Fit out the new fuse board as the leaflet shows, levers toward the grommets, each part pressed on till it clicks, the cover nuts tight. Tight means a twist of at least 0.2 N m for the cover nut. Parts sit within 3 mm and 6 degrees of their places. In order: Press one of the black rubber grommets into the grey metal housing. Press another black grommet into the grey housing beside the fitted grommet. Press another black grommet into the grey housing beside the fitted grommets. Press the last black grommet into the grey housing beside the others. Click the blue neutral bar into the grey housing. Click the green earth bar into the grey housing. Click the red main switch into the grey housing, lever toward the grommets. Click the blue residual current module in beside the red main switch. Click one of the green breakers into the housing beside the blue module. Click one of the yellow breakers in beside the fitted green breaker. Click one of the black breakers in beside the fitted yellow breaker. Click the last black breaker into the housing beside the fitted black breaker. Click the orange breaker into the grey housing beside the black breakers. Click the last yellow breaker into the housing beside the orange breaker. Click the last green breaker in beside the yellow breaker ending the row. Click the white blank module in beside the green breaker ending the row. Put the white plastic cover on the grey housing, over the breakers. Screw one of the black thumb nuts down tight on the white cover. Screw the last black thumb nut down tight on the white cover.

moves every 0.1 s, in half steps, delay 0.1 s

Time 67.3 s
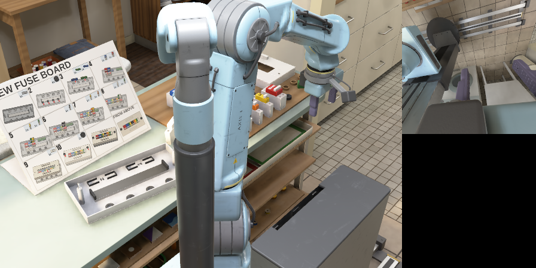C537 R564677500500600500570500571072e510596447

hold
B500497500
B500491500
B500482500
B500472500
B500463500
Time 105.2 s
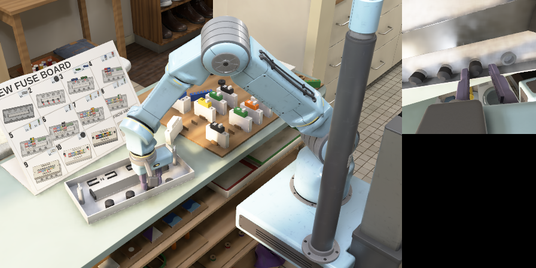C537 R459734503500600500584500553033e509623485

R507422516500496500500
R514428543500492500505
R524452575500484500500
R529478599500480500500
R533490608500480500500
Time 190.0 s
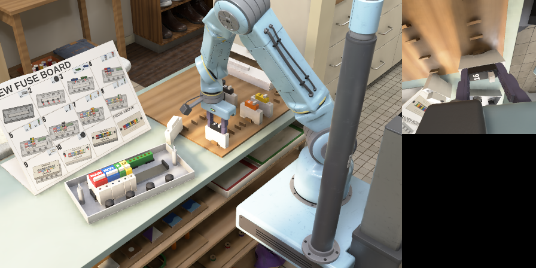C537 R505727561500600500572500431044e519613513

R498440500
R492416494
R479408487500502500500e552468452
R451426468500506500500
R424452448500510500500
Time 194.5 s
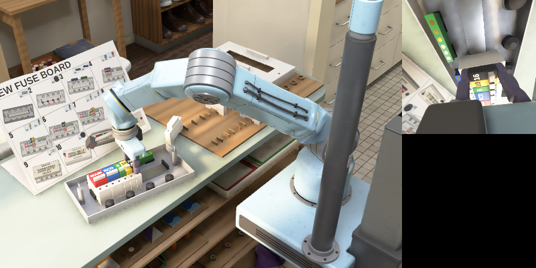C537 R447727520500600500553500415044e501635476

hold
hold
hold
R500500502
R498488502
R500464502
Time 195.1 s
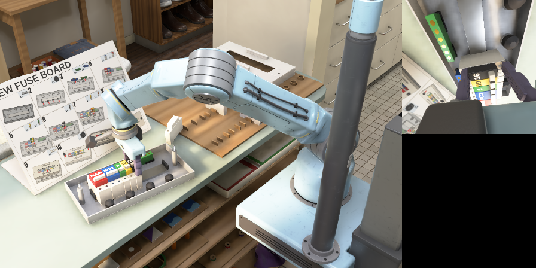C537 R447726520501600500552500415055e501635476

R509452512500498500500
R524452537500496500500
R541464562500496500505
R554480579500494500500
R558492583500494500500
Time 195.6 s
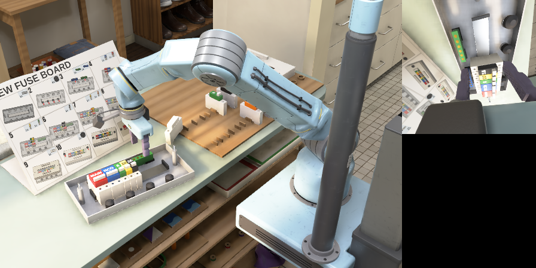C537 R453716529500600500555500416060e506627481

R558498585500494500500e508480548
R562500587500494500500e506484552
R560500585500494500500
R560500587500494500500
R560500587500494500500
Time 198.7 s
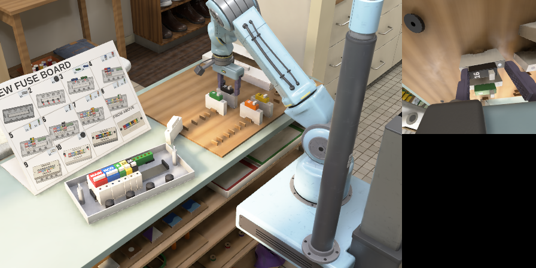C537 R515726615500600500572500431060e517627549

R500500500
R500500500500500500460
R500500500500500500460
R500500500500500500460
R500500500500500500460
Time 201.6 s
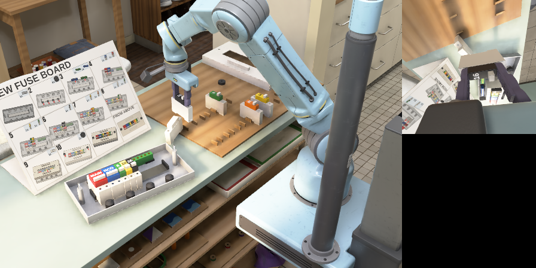C537 R478703562500600501561501421044e518613504

R436500411498506500500
R438500411500506500500e487518441
R438500409500508500500e487520439
R440500413500508500500e486522447
R440502415500506500500e486524451
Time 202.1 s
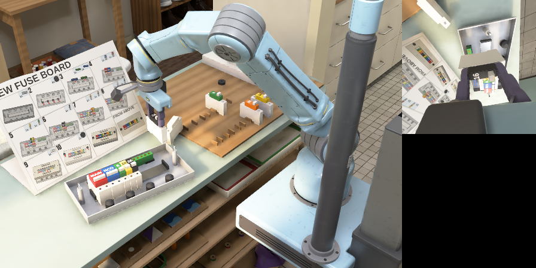C537 R462703537500600500556500417044e515617488

R449506426500504500500e488522459
R461510442498504502500e487520469
R479516471
R494520492
R500514500
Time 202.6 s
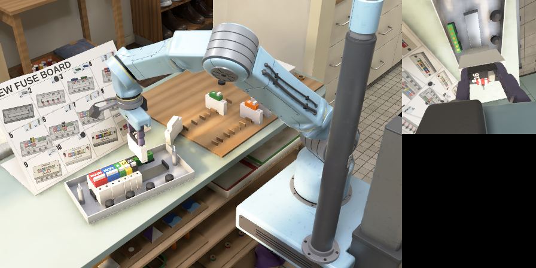C537 R451706522500600500553500415044e511623478

hold
hold
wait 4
R500526500
R498552498
R496562498
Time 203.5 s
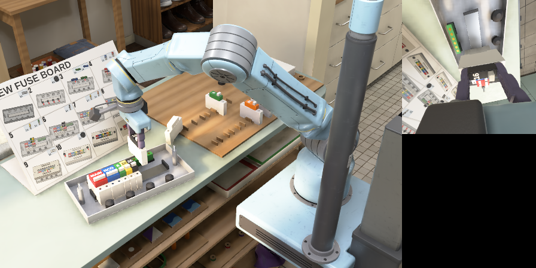C537 R452709522500600500553500415044e510624478

R498554498500498500500
R500548500
R498542500
R500532500
R500522500
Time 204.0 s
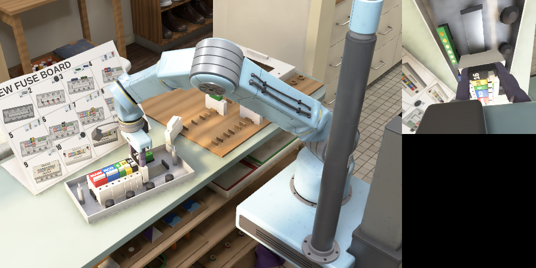C537 R451724522500600500553500415044e503631477

R500518498
R502516500
R502516500
hold
hold
R502506500
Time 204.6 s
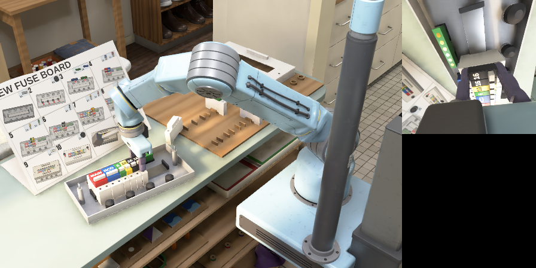C537 R451727522500600500553500415044e502632477

R500498500
R500496500
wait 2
R502496500500500500514
R502496500500500500511
hold
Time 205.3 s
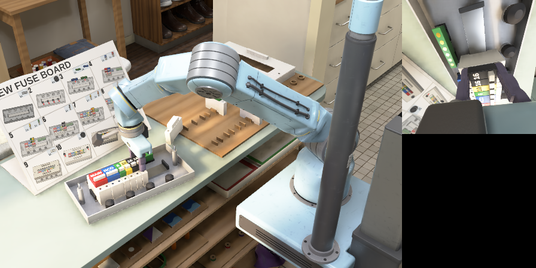C537 R451727522500600500553501415044e502632477

hold
R500500500
R498500500
R498488502
R500464502
R514450511500498500500
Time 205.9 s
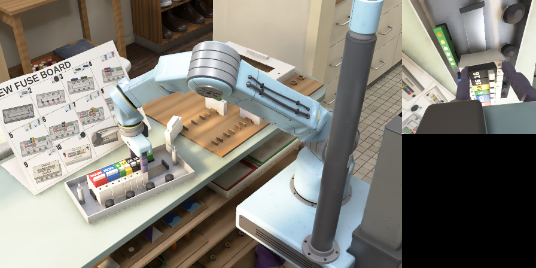C537 R450725522500600500553500415055e503632477

R535454530500496500500
R556468551500496500505
R573482564500494500500
R579494566500494500500
R581498568500494500500
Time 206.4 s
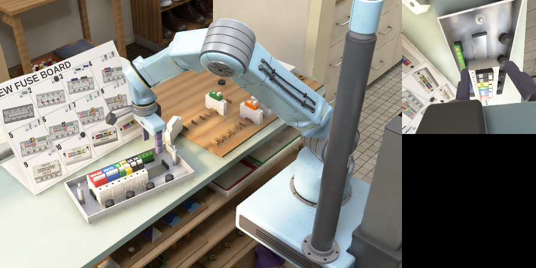C537 R462715532500600500557500418060e511622484

R581500570500492498500
R583498570500492498500e520478545
R581500570500494498500
R581500568500494500500
R583500570500494500500
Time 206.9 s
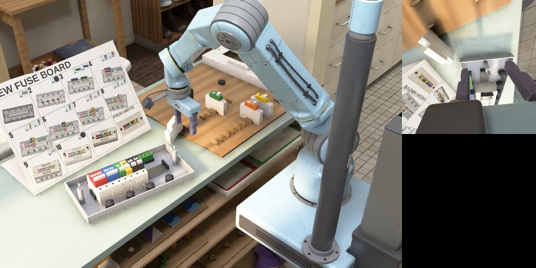C537 R484715550500600500562500422060e517614497

R583500570500494500500
R581500568500492498500
R581500570500492498500
R583500568500494500500
R583500568502494500500
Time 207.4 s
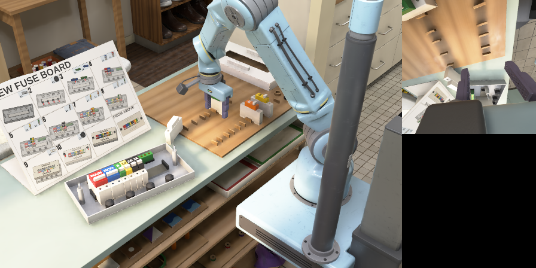C537 R506715569500600499568500426060e524610513

R581500568502494498500
R579500568500494498500
R571500559500494500500
R556500547500494500500
R535500530
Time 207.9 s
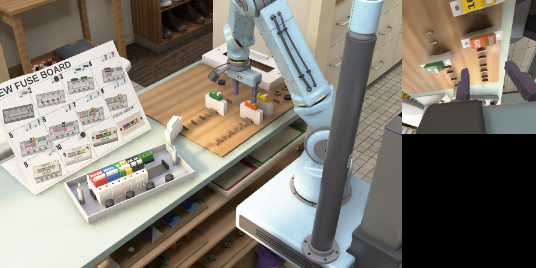C537 R527716587500600500572500431060e530609529

R515500513
hold
hold
hold
hold
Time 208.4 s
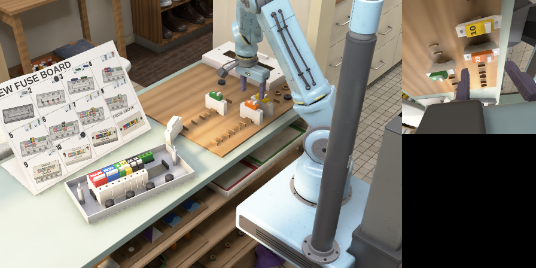C537 R532715591500600500573500432060e532609532

R502518500
R504538500500502500500
R504542498e479520521
R504536496
R504530496
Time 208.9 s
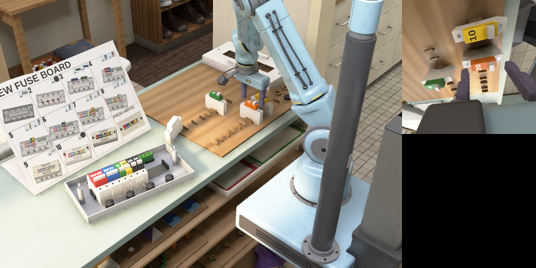C537 R532722591500600500572500431060e529612535

R504526498
R502516498
hold
hold
R500500500500500500460
R500500500500500500460
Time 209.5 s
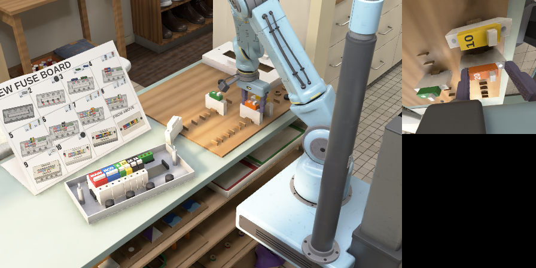C537 R533727590500600500572500431060e527614539

R500500500500500500460
R500500500500500500460
R500500500500500500490
R500500500500500500490
R500500500500500500490
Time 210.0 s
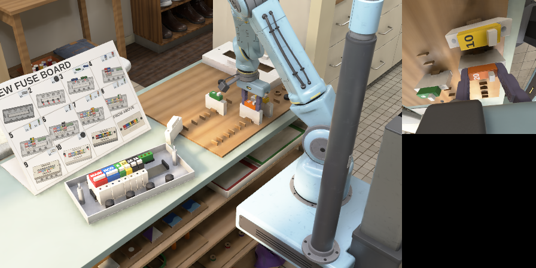C537 R533727590500600500572500431044e527614539

hold
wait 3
R500472500
R498444500
R494420496
R484408489500502500500
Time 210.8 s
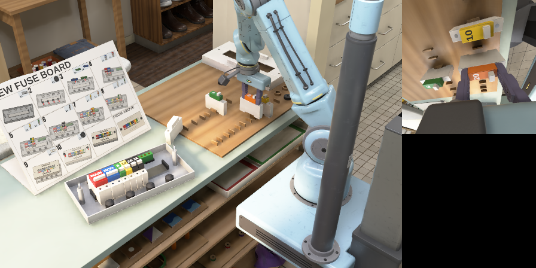C537 R533719590500600500572500431044e529611535

R460422466500504500500
R434448447500506500500
R419472434500506500500
R417486432500508500500
R417494430500508500500
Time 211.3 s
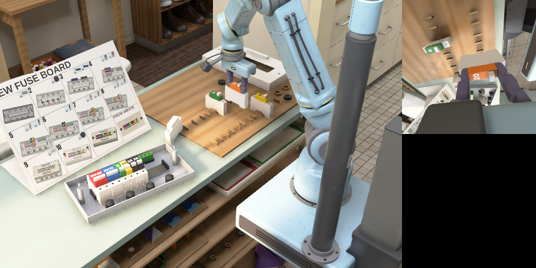C537 R521704580500600500570500428044e536604517

R415498430500506500500e476506447
R417500430500506500500
R415500430498508500500
R417500430498508502500
R417500430500506502500
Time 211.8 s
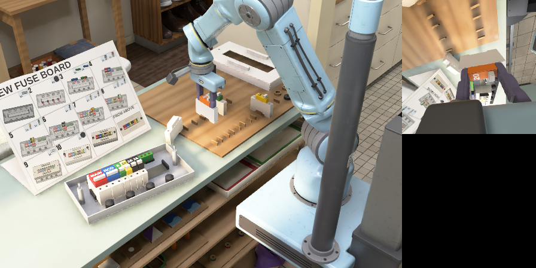C537 R496703559501600500563500423044e530606503

R415500430500506500500
R417500432500508500500
R417500430500508500500
R417500428500506502500
R417502430498506502500
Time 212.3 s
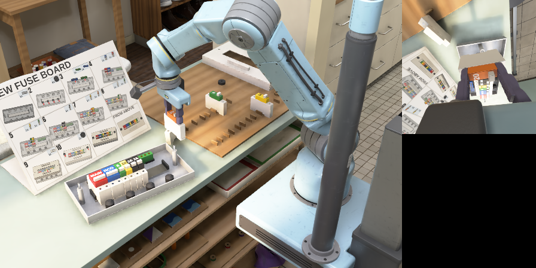C537 R473703540501600500558500418044e522611490

R423504434498506500500e464536458
R433506443500506500500
R448510456
R473516479500502500500
R492520496
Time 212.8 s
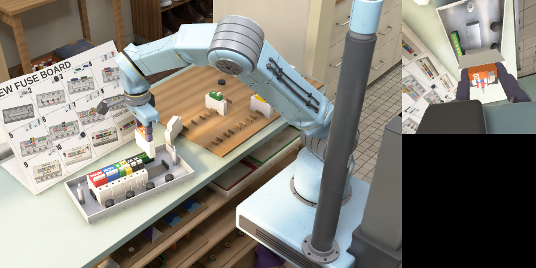C537 R456705525500600500554500416044e514620480

R500512502
hold
hold
R500500500
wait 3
R498526498
R496552498498500502500
